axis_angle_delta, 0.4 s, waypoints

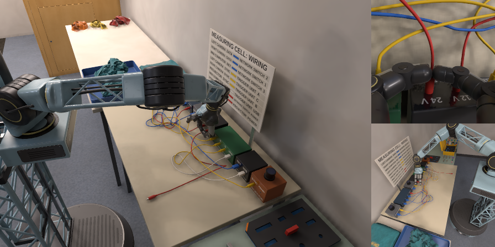R 745 144 41, -15 21 -97, -27 93 24, 0, tips 0 -14 159, 30 94 176, 0 8 161, -30 100 175. Base. Camera 413 -843 909, 19 76 -62, 97 -23 1

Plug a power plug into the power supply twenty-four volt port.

position: -0.5 0.0 1.2; rotation: 0.10 0.11 -0.99 0.5; gripper: 1.1; thumb: 0.0 -0.7 -0.1; index: 0.0 0.9 -0.4; middle: 0.0 0.7 -0.1; ring: 0.0 0.7 -0.5
base: 0.0 0.0 0.0
